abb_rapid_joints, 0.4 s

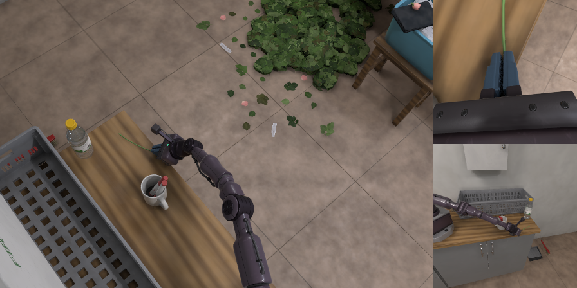R joints -12 92 37 37 10 35 100, 547 349 922, 16 69 -70, 97 -23 1, 2. Camera -75 168 2378, 42 -1 -91, 8 -100 5
MoveAbsJ [-12.1,91.7,36.6,36.6,10.2,34.7,100.5], vmax, fine, tool0;
g_MoveTo 2.4;

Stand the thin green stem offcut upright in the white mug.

MoveAbsJ [-14.7,82.7,29.1,40.6,6.7,44.2,108.0], vmax, fine, tool0;
g_MoveTo 0.0;
